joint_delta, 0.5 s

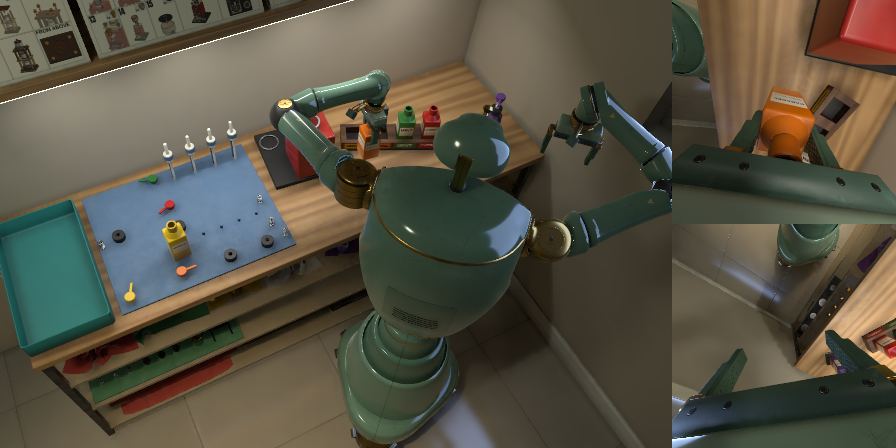R joints 126 57 -95 114 -112 127 -166, 397 -261 1186, 0 0 -100, 0 100 0, 110. L joints 87 61 -83 111 122 -111 35, 441 301 998, -1 0 -100, 77 63 0, 55. Torso joints 350. Base. Camera -853 30 2451, 53 15 -83, 33 -94 4

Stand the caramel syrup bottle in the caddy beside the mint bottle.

L456316547168429514193490 B500500500
